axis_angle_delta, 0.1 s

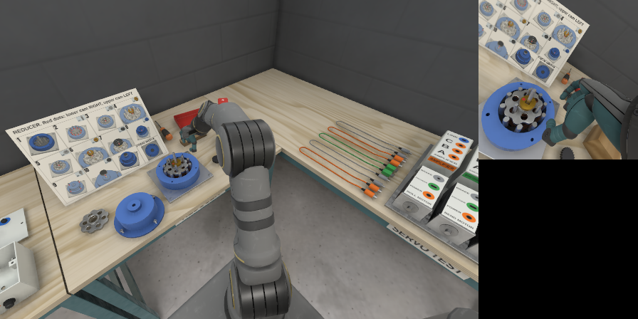R 569 -143 139, 2 25 -97, 100 -8 0, 29, tips 13 11 91, 13 68 92, 5 36 63. Base. Camera 0 104 670, 52 -47 -71, -67 -75 0

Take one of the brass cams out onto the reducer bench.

position: 1.6 4.4 2.4; rotation: -0.02 -0.01 1.00 1.0; thumb: 0.0 0.0 0.0; index: 0.0 0.0 0.0; middle: 0.0 0.0 0.0
base: 0.0 0.0 0.0
